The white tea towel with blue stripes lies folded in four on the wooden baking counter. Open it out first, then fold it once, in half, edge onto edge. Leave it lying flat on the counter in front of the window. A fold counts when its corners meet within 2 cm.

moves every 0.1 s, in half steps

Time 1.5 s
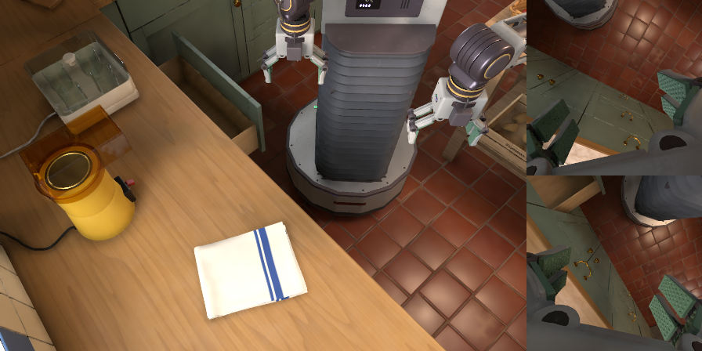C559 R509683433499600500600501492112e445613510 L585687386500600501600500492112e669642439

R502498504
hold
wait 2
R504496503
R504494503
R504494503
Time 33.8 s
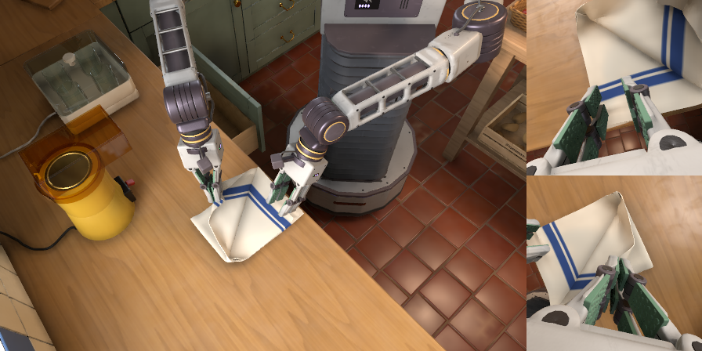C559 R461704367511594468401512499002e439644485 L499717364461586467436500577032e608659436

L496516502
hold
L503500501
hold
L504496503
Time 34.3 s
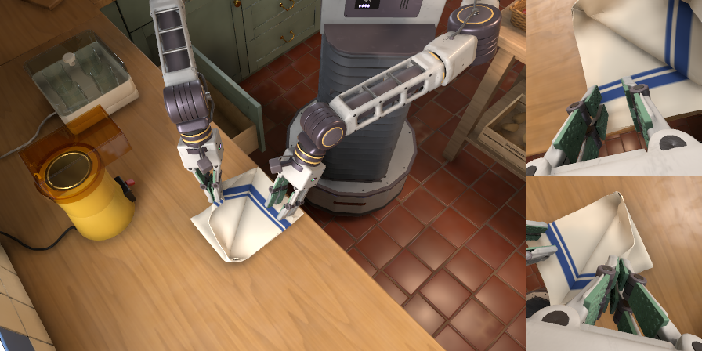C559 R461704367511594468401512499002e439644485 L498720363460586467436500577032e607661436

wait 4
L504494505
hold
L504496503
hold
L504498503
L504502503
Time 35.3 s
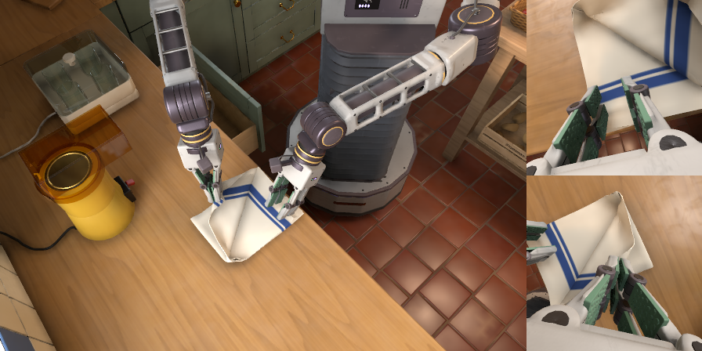C559 R461704367511594468401512499002e439644485 L498720363460586467436500577032e607660436

L504504503
hold
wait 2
L504500503
L504504503
hold
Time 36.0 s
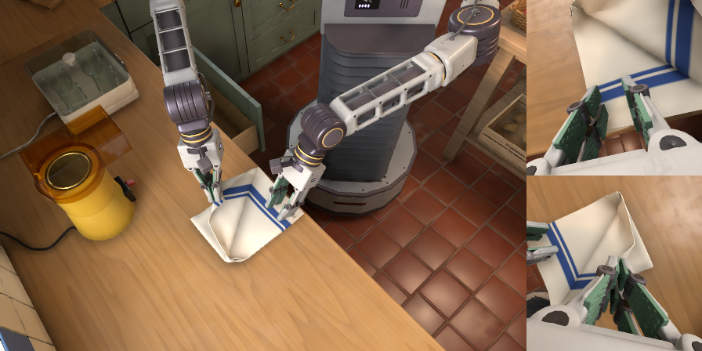C559 R461704367511594468401512499002e439644485 L498721363460586467436500577032e607661436

hold
hold
L502498504
L502492504
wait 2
L502496504
hold
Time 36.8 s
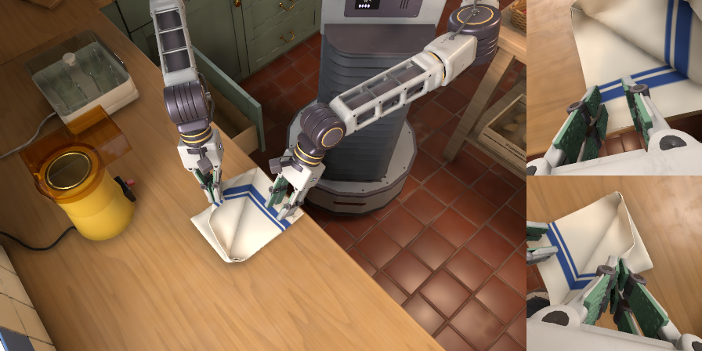C559 R461704367511594468401512499002e439644485 L498720363460586467436500577032e607661436

hold
hold
L504498503
hold
hold
L503496501500500500490
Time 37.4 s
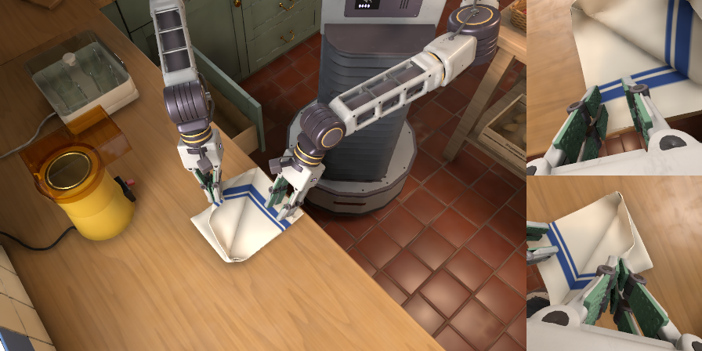C559 R461704367511594468401512499002e439644485 L498721363460586467436500577032e607661437

L500496500
L501498502500500500490
L501498502498500501490
L501496502498500501490
L501496502500500500493
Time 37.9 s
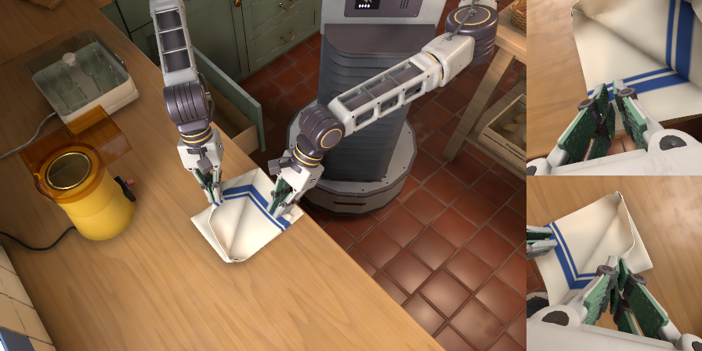C559 R461704367511594468401512499002e439644485 L498721363460586467436500577008e606661437

L501496502500500500495
hold
hold
hold
hold
hold
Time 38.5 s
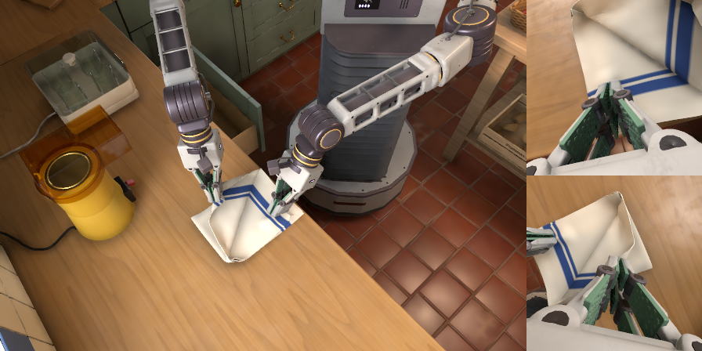C559 R461704367511594468401512499002e439644485 L497721363460586467436500577002e605661437

hold
R498482496492506497500 L512468506502494508500
R492468488482512495500 L520436508503488516500
R490454483476514496500 L528410511504482522500
R490448478473516495500 L528398513505480524500e556448491
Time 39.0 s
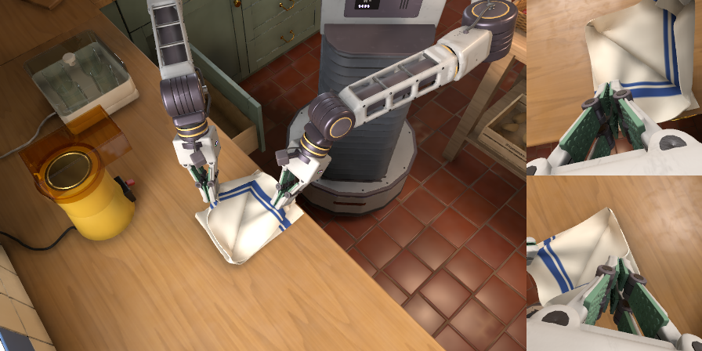C559 R459699364511590457401514504002e437644488 L500710364455582465431492571002e615655434

R491442473472518493500 L532392507506480526500
R492438469470520492500 L532392502509480527500
R497426457465522492500 L535394494508476530500
R502416448461524492500e506484499 L536394487508474534500
R509410445460526490500e513478489 L538400482508472536500
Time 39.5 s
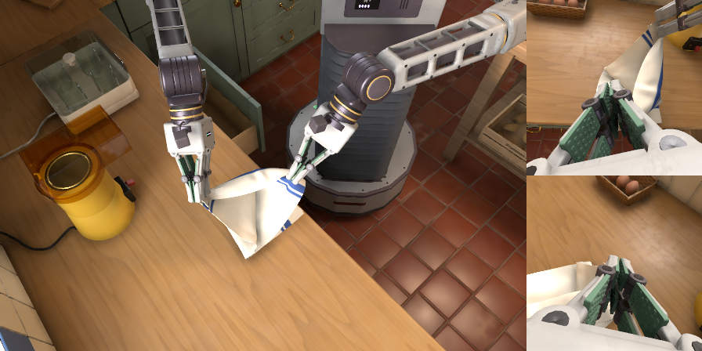C559 R457681353506572431405525518002e436643492 L509682363442570458422468554002e632642434

R514406442460526490500e517478481 L539404479508472536500
R515406439458526491500e523476474 L537408476508472536500
R516408437461524492500e530474466 L537412471508474534500
R520410435461524492500e536476456 L537416467508474534500
R522412434463524491500e544478448 L537416462507474532500
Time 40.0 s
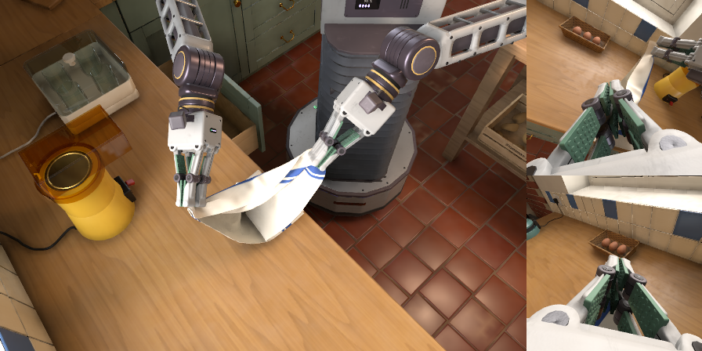C559 R460657336492544410413541528002e442636486 L518658355434553447426439530002e644636436

R523414433468520493500 L538418455507478528500
R526416430471518496500 L538416451505482524500
R528420429473518495500 L540420445504482522500
R531424430473516495500 L540424441504482522500
R530426432475516494500e583500427 L537430442503482521500
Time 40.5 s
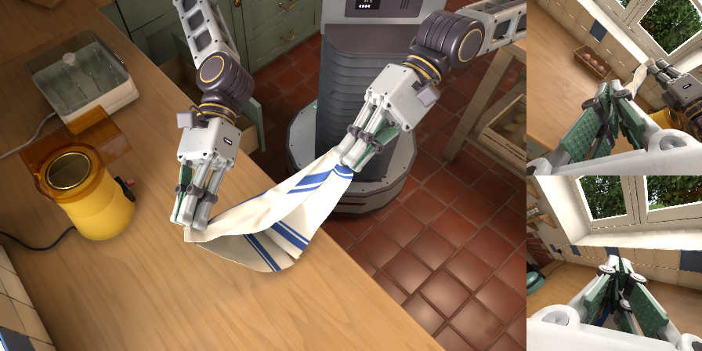C559 R466636316478520405421554530002e457633469 L528636340434541437439422513002e644634437

R530432437478516495500e591504427 L534436446503484521500
R528438447480514496500e591510436 L529440455502486519500
R520452459483510497500 L527454463502488514500
R517458465484508499500 L519458471501490511500
R516462468486508498500 L518460473501492511500
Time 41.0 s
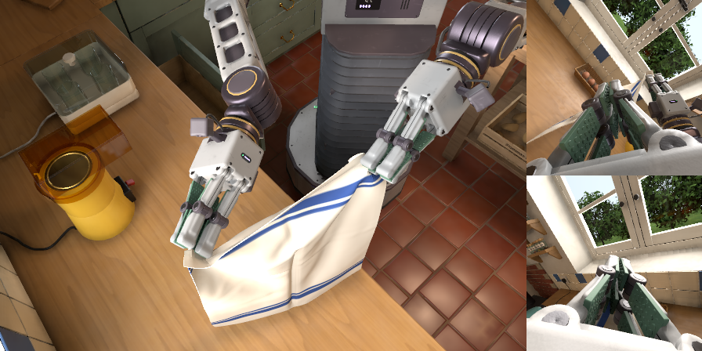C559 R472621301469506405427562528002e477634455 L535623326437534431450414504002e638633437

R514468473490508498500 L518468478500492509500
R515472480491508500500 L517476481502494508500
R509484491 L511482490501496506500
R506494504
hold
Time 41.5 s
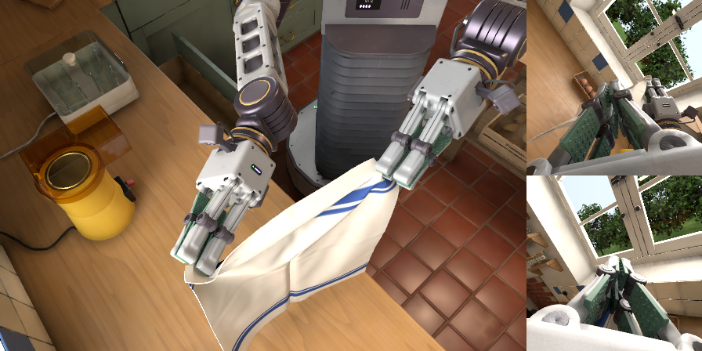C559 R474616295464500407428564528002e493639448 L538617321438531428455411500002e634633438

hold
hold
hold
hold
L505498506
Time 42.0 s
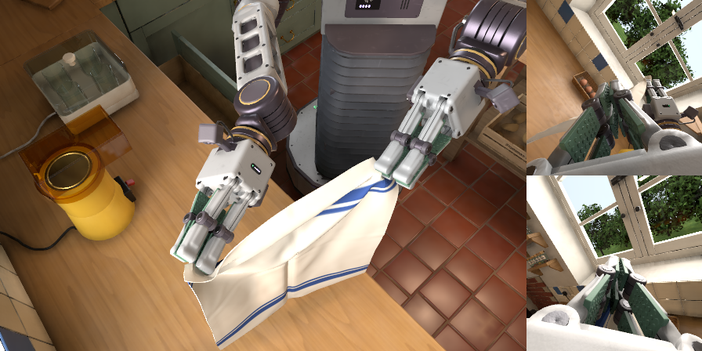C559 R474616295464500407428564528002e493638448 L538617321438531428455411501002e634633438

R503498510
hold
hold
hold
hold
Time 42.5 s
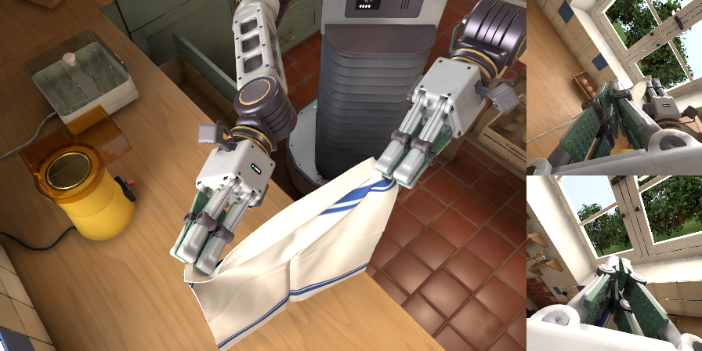C559 R474616295464500407428564528002e493639448 L538617322438531428455411501002e635633438

hold
hold
hold
hold
hold
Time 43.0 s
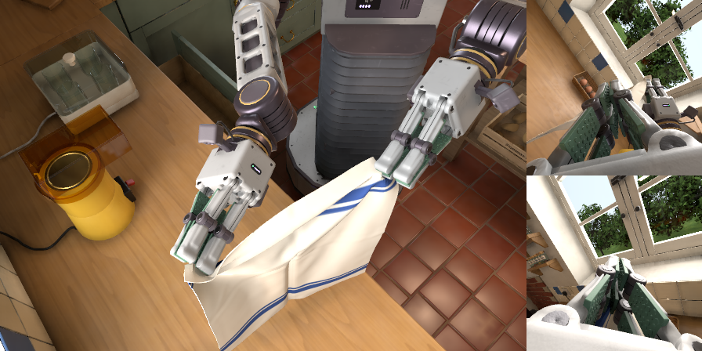C559 R474616295464500407428564528002e493639448 L538617322438531428455411501002e635633438

hold
hold
hold
hold
hold
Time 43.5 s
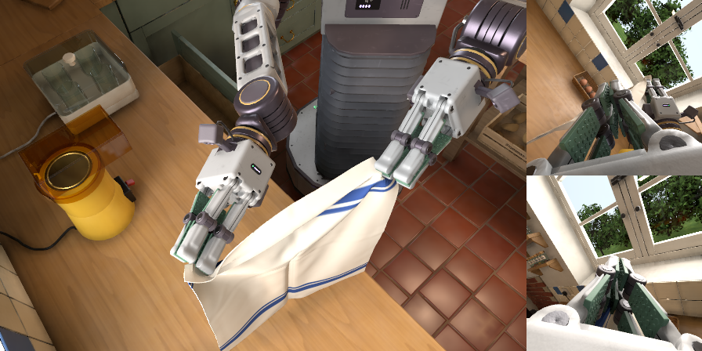C559 R474616295464500407428564528002e493639448 L538617322438531428455411501002e635633438

hold
hold
hold
hold
hold
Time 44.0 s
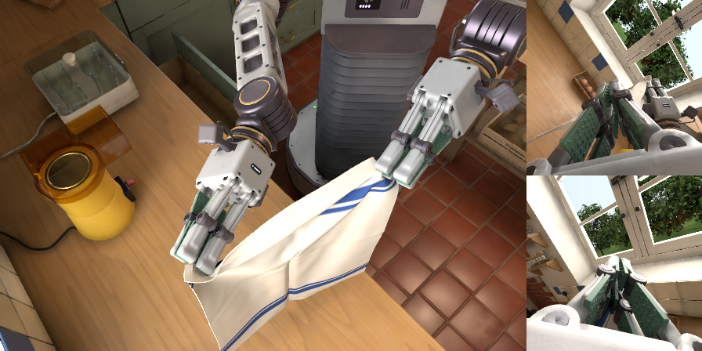C559 R474616295464500407428564528002e493639448 L538617322438531428455411501002e635633438

hold
hold
hold
hold
hold
hold
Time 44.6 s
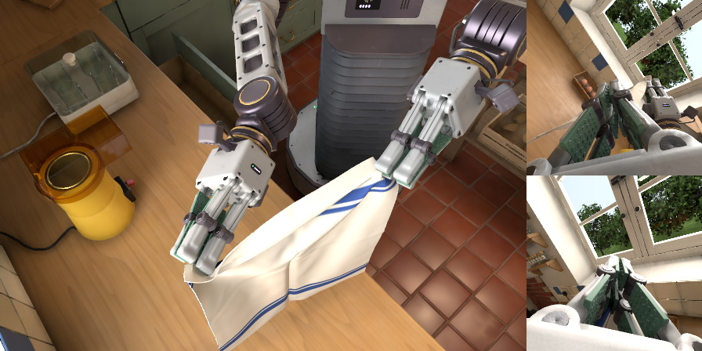C559 R474616295464500407428564528002e493639448 L538617322438531428455411501002e635633438

R501502511501500497500 L502500508502500499500
R491516522513496489500 L494516520508502494500
R480534536524492482500 L485532534517502490500
R469542551533494482500 L474544548523502487500
R468552558540500487500 L468552558525504483500
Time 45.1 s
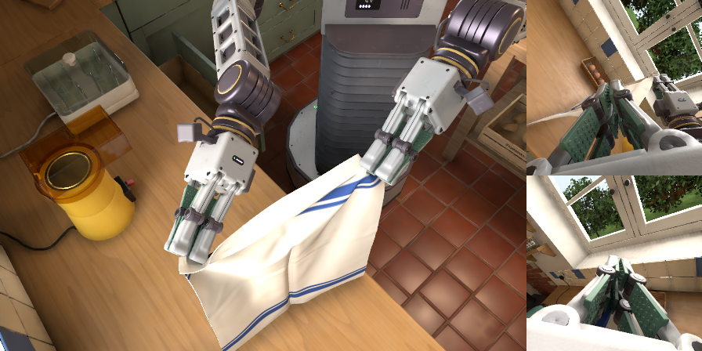C559 R468624302468522408435566538002e482636453 L533626329440545434448415490002e634632438

R470558561546512498500 L465560566528504480500
R473562564550522512500 L464564568531504481500
R472564567554528521500 L465568570531504481500
R470564568553530523500 L464570573530504479500
R468566571553530523500 L459572575530504479500
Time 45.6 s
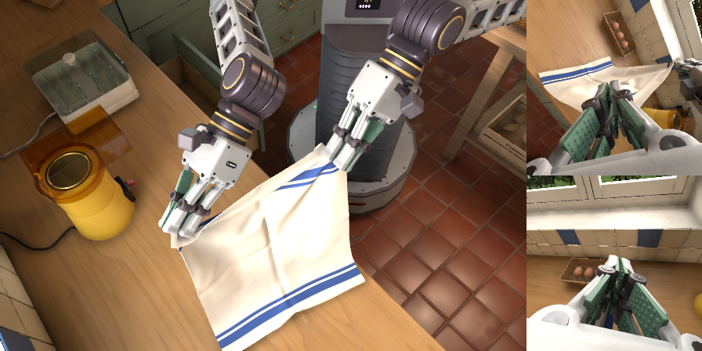C559 R460642318446553435441531574002e479633454 L522645347449571452433432471002e626631439

R466566572553530523500 L457570576530504479500
R469558564541522516500 L464562568524502482500
R475550554523512507500 L474552557514500489500
R478546551511506499500 L478546551510502493500
R476550552507502497500e446500526 L475550554510502493500
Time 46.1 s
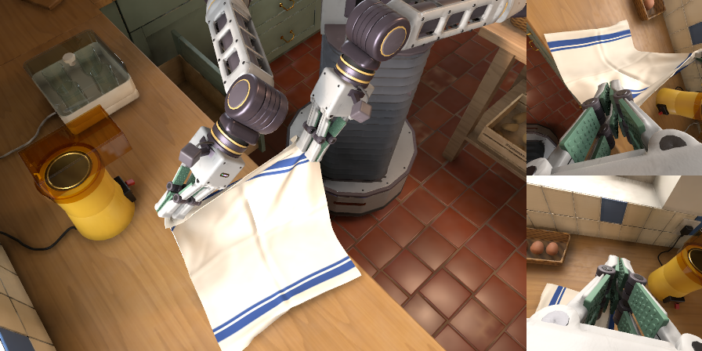C559 R452658333435563457449506586002e476635456 L513661363457584466425446461002e619634440

R470562557507502497500 L469562564513502489500
R466570563508502494500 L464568568514502489500
R462574565508502494500 L463572571514502489500
R462574565510504493500 L464574573513500489500
R466572563511504495500 L465572570513500489500
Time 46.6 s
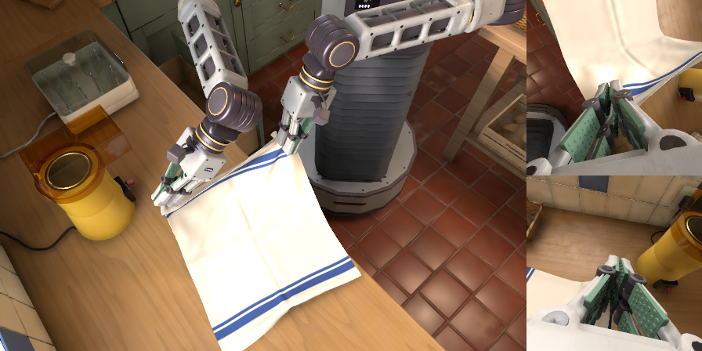C559 R442678349438569463451502587002e457636467 L502681381466591477420460456002e613638440

R469574564507502497500 L467572569512502492500
R466576563 L469572568508502498500
R466578563502500499500 L469576568504502503500e488520497
R468578562 L468574567503502505500
R469574559e458544538 L470570563
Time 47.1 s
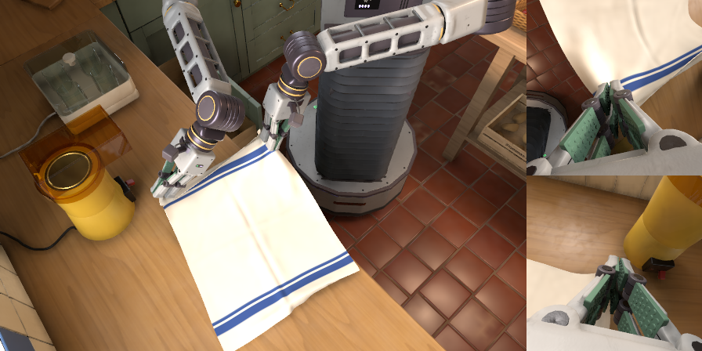C559 R433699365438571465451500587002e442644480 L492702399466593483419462455002e609643439

R472564553 L472562558503500505500
R474552548 L475552554501502506500
R477544544 L479540548499502507500
R480536541 L481532544500500509500
R482528537 L483526539502500508500
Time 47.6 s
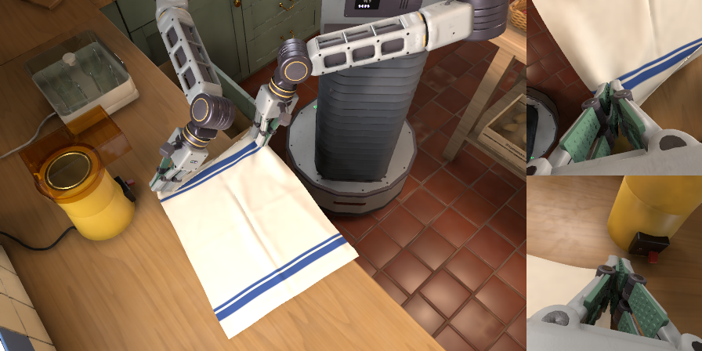C559 R427713377438571465451500587002e434652491 L485716412461590483422458455002e607647439

R489518528 L490518529
R495508513 L496506515499502503500
hold
hold
hold
